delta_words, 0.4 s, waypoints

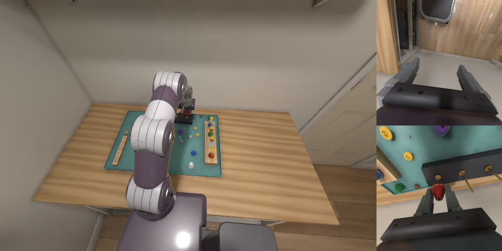R -6 690 651, 5 94 34, -99 0 14, 31. L -468 513 -132, 0 100 0, -7 0 -100, 94. Base. Head -86 52. Camera 1588, 0 79 61, 100 0 0

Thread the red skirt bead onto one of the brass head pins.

R down 12 close 3 L right 0 B500500500 E501500
